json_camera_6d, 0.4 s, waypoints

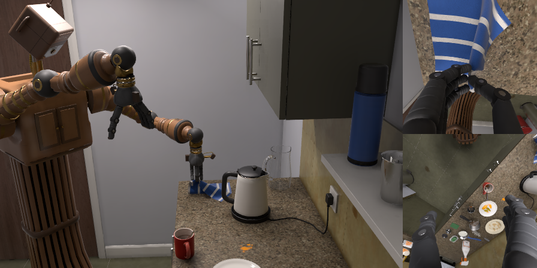R -236 -18 1309, 3 94 35, 70 -27 67, 126, tips 0 -75 145, 23 74 147, 0 74 147, -23 74 147. L -22 225 1985, 3 94 35, 6 35 -94, 0, tips 0 6 142, 23 -6 145, 0 -11 146, -23 -6 144. Camera 986, -3 -94 -35
{"right": {"position": [-0.236, -0.018, 1.309], "rotation": [-0.718, -0.223, 0.659, 0.695, -0.268, 0.667], "gripper": 0.126, "thumb": [0.000, -0.075, 0.145], "index": [0.023, 0.074, 0.147], "middle": [0.000, 0.074, 0.147], "ring": [-0.023, 0.074, 0.147]}, "left": {"position": [-0.022, 0.225, 1.985], "rotation": [0.998, -0.045, 0.042, 0.055, 0.346, -0.937], "gripper": 0.000, "thumb": [0.000, 0.006, 0.142], "index": [0.023, -0.006, 0.145], "middle": [0.000, -0.011, 0.146], "ring": [-0.023, -0.006, 0.144]}}

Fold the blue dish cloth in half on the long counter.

{"right": {"position": [-0.235, -0.018, 1.309], "rotation": [-0.718, -0.222, 0.659, 0.695, -0.268, 0.667], "gripper": 0.126, "thumb": [0.000, -0.075, 0.145], "index": [0.023, 0.074, 0.147], "middle": [0.000, 0.074, 0.147], "ring": [-0.023, 0.074, 0.147]}, "left": {"position": [-0.023, 0.223, 1.986], "rotation": [0.998, -0.042, 0.044, 0.055, 0.346, -0.937], "gripper": 0.000, "thumb": [0.000, 0.001, 0.140], "index": [0.023, -0.006, 0.145], "middle": [0.000, -0.005, 0.144], "ring": [-0.023, -0.006, 0.144]}}
